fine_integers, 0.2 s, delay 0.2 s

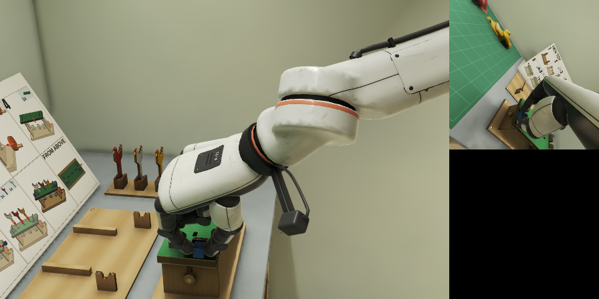R 506 89 124, 10 -36 -93, 99 15 5, 0, tips 21 56 175, 22 89 178, 9 64 89, -15 61 79, -31 59 72. Base. Camera 301 630 534, 27 -87 -41, -96 -29 -1
50600,8906,12432,18425,21239,-2970,0,2078,5556,17526,2219,8881,17760,915,6431,8867,-1461,6086,7928,-3116,5936,7200,0,0,0

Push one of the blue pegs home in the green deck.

50653,8601,12532,18433,21235,-2976,0,2164,6039,17388,2284,8312,17628,902,6379,8921,-1498,6137,7892,-3012,5860,7277,-7,2,0
